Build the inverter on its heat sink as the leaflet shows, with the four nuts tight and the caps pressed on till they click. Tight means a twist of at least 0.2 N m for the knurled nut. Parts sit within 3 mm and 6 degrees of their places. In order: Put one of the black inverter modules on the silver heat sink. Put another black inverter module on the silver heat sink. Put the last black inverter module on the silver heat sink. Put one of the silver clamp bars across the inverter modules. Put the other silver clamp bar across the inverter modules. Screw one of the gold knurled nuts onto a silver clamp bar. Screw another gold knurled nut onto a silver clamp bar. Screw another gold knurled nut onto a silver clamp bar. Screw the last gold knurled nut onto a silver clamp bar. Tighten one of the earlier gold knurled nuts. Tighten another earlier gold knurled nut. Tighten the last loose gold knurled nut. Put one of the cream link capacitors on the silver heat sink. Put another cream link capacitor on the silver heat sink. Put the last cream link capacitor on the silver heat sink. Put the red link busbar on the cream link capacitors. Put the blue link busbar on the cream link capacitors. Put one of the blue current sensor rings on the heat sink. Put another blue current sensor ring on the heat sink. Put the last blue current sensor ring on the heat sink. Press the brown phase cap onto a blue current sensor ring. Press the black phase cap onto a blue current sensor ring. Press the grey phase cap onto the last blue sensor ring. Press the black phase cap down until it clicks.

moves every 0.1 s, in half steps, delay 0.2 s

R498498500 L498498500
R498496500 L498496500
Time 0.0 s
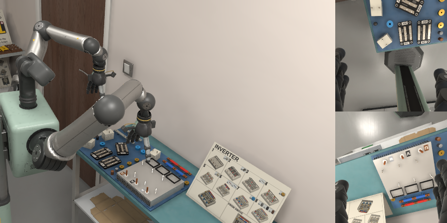C529 R500731581500600500450500586126t500425645i523574647m500574647r477574647e470647511 L439724672500600500551500414126t500576645i523426647m500426647r477426647e367652693

R498488500e502490502 L498488498e504490501
R496478497e502478502 L498478498e504478501
R496468497e504468503 L496468499e504468501
R498460498e503462505 L496460499e502462500
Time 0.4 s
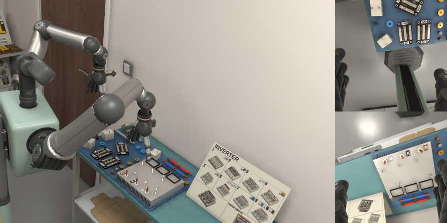C529 R500728582500600500450500586126t500425645i523574647m500574647r477574647e470645511 L440721672500600500552500414126t500576645i523426647m500426647r477426647e368650693

R498450500e499456506 L498450498e503456496
R498446500e497454505 L498446498e503454495
R498452500e499458504 L498452500e502458498
R498460500e501460504 L498460500e504460501
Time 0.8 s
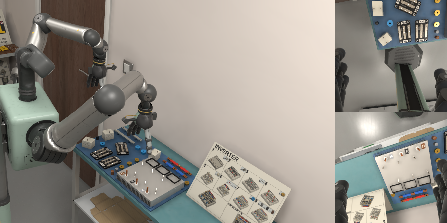C529 R500718581500600500450500586126t500425645i523574647m500574647r477574647e469635511 L439711672500600500552500414126t500576645i523426647m500426647r477426647e367640692

R498460498e503460505 L498460500e504460501
R498458498e502460502 L498458498e504458499
R498456500e502460502 L496456497e502458498
R496458499e501460504 L496458497e504460501
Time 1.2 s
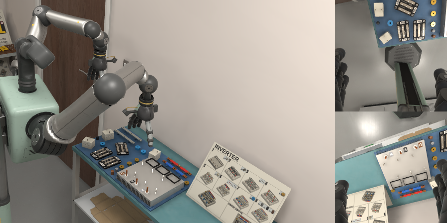C529 R500709581500600500450500586126t500425645i523574647m500574647r477574647e469626511 L439702673500600500552500414126t500576645i523426647m500426647r477426647e367631692

R496458497e501460504 L496458497e504462501
R498460498e503462505 L498462500e504462501
R498460500e503460505 L498460500e504460499
R498460500e501460504 L498458500e504460499
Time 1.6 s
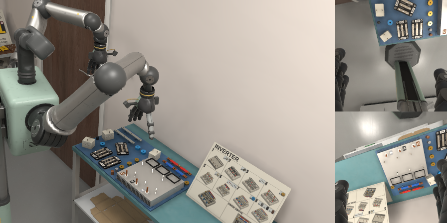C529 R500700581500600500450500586126t500425645i523574647m500574647r477574647e469617511 L439693672500600500552500414126t500576645i523426647m500426647r477426647e367623692

R498460500e504462503 L498460498e504460501
R496458497e504460503 L496460497e504460501
R496456497e501458504 L496456499e504458499
R498458500e501460504 L498456500e504460499
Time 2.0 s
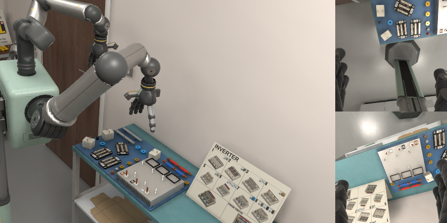C529 R500691581500600500450500586126t500425645i523574647m500574647r477574647e469608511 L439684672499600500552500414126t500576645i523426647m500426647r477426647e367613692

R498460500e503462505 L498460498e504460499
R498460498e503462505 L498462498e504460501
R498462498e504460503 L498462500e504462501
R496466499e505462503 L496466499e504464503
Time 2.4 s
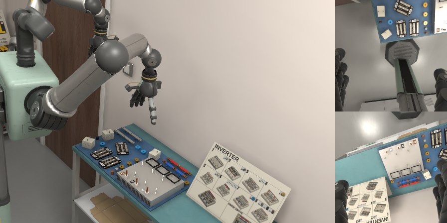C529 R500682581500600500450500586126t500425645i523574647m500574647r477574647e469600511 L439675673499600500552500414126t500576645i523426647m500426647r477426647e367604692

R496474499e507468504 L496474497e503470505
R496486499e505482503 L498486498e505482503
R498494498 L498494500
hold
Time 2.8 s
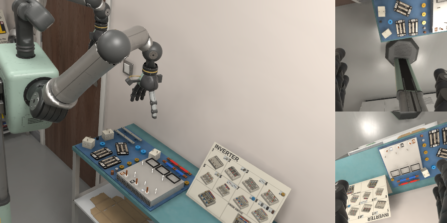C529 R500677582500600500450500586126t500425645i523574647m500574647r477574647e470593511 L439670672500600500551500414126t500576645i523426647m500426647r477426647e368598693

hold
hold
hold
R496498499 B501500506
B502500516
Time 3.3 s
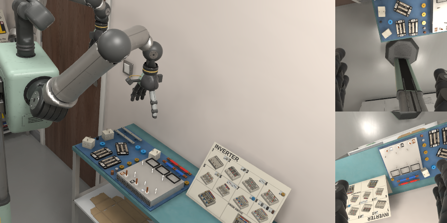C529 R500677581500600500450500586126t500425645i523574647m500574647r477574647e470593511 L439670673499600500552500414126t500576645i523426647m500426647r477426647e367598693

B503500528
B505500540
B506500551
B507500560
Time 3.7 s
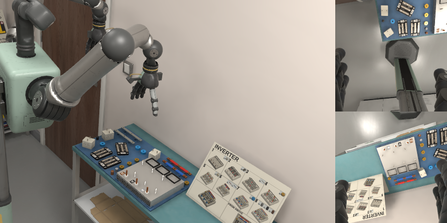C529 R500677589500600501444500583126t500425645i523574647m500574647r477574647e476593520 L434670677499600500557501418126t500576645i523426647m500426647r477426647e359598693

B508500566
B509500572
B509500574
B509500576
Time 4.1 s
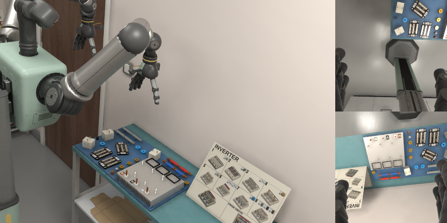C529 R498677616500600500430500571126t500425645i523574647m500574647r477574647e487593544 L416670689499600500571500430126t500576645i523426647m500426647r477426647e338598690

B509500574
B508500571
B508500565
B507500558
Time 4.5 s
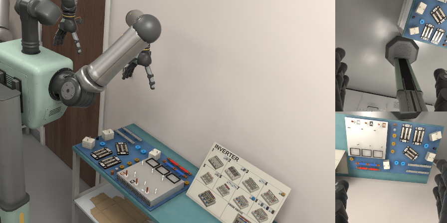C529 R488677646500600500415500553126t500425645i523574647m500574647r477574647e494593573 L391670698500600500585500448126t500576645i523426647m500426647r477426647e316598681

B506500550
B505500539
B504500528
B502500515
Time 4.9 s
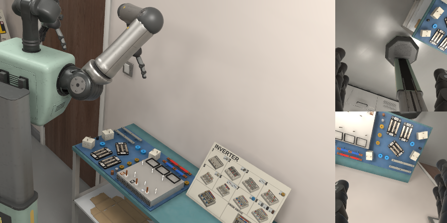C529 R476677665500600500408500538126t500425645i523574647m500574647r477574647e495593593 L372670701500600500593500463126t500576645i523426647m500426647r477426647e302598672

hold
hold
hold
hold
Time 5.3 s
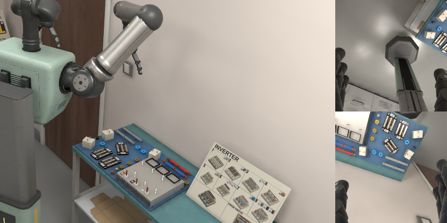C529 R473677670500600500406500534126t500425645i523574647m500574647r477574647e494593597 L368670701500600500594500467126t500576645i523426647m500426647r477426647e299598671

hold
hold
hold
R503498495
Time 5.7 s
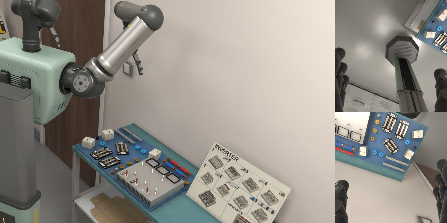C529 R473677670500600500406500534126t500425645i523574647m500574647r477574647e495593597 L368670701499600500594500467126t500576645i523426647m500426647r477426647e300598671

R514496493502502500500
R526494491504504499500
R535494487506506499500
R544494482506508499500e513502466
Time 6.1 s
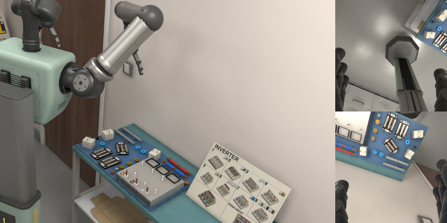C529 R475676669500600501406499535126t500425645i523574647m500574647r477574647e496593594 L368670701500600500594500467126t500576645i523426647m500426647r477426647e300598671

R553492478508508500500e512502460
R560492475510510500500e518510453
R565496470510512500500e523516448
R568502465510510500500e524520444
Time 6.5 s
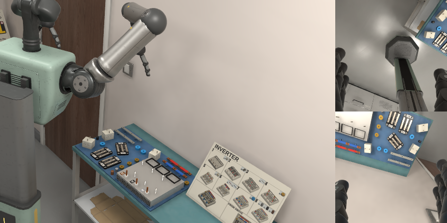C529 R486675666500600507409497541126t500425645i523574647m500574647r477574647e500595584 L368670701500600500594500467126t500576645i523426647m500426647r477426647e300598671

R572506459510510502500e525526438
R568514455511510504500e527532436
R566522454511510504500e530540435
R561534453511510504500e531550437
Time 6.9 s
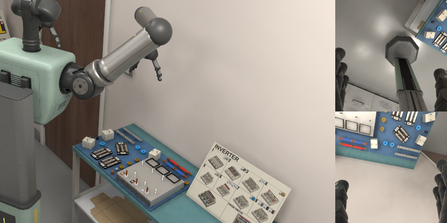C529 R501676659499599515412492547126t500425645i523574647m500574647r477574647e506601570 L368670701500600500594500467126t500576645i523426647m500426647r477426647e300598671

R552546453511508506500e530560441
R542558455509506508500e532568445
R531568459508504510500e530574453
R519578467506500509500
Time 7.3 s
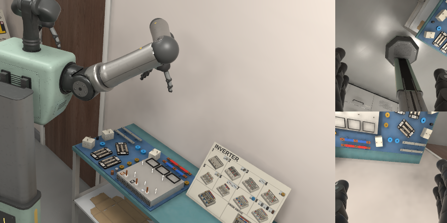C529 R514685649495597524416483552126t500425645i523574647m500574647r477574647e513615555 L368670701500600500594500467126t500576645i523426647m500426647r477426647e300598671

R503586474504496509500
R490596480502492509500e529588486
R476598489503490507500e527592495
R460602496501486506500e526590503
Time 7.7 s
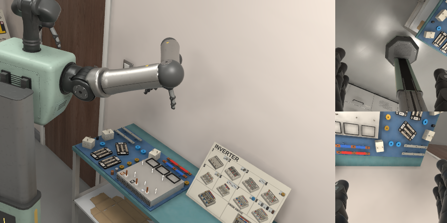C529 R518703643487595528417473550126t500425645i523574647m500574647r477574647e519633548 L368670701500600500594500467126t500576645i523426647m500426647r477426647e300598671

R447598501501482506500e523592517
R438592506499478506500e523588527
R428588512500472502500e520582541
R422584513498470500500e517580548
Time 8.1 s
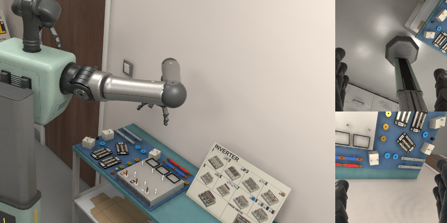C529 R509726643478594527414468539126t500425645i523574647m500574647r477574647e524652551 L368670701499600500594500467126t500576645i523426647m500426647r477426647e300598671

R420576510498468498500e514572554
R423568509499466496500e509558557
R422564504497464493500e507548565
R426556501498462491500e505538566
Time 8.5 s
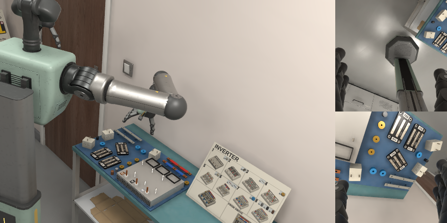C529 R493744646473594520407469518126t500425645i523574647m500574647r477574647e527667562 L368670701499600500594500467126t500576645i523426647m500426647r477426647e300598671

R433550499498460491500e501536566
R440546496498462489500e499530565
R448540494498464487500e499516565
R457532491499462485500e497512563
